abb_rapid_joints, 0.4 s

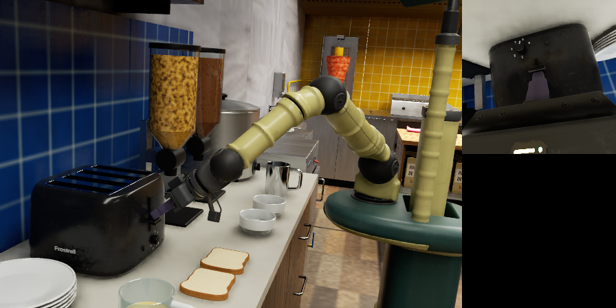R joints -63 51 -17 80 -57 32 101, 578 471 121, 77 0 -64, 0 100 0, 0. Torso joints 682. Camera 125 1449 500, 27 -94 -20, -96 -28 6
MoveAbsJ [-63.2,51.0,-16.8,79.7,-57.2,32.4,101.2], vmax, fine, tool0;
g_MoveTo 0.0;
Set_torso [681.6];

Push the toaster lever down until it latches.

MoveAbsJ [-63.3,51.3,-17.0,79.8,-57.3,32.1,101.6], vmax, fine, tool0;
